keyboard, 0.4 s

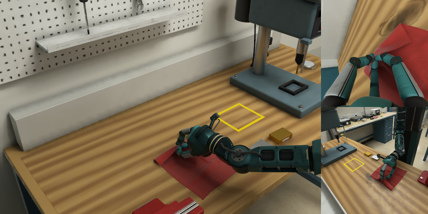R 59 725 894, -55 60 58, 41 80 -44, 0, tips 0 -5 153, 8 4 152, -8 5 151. Camera 760, -1 54 84, 100 1 0

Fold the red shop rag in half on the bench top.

> d5 r1 s6 z46
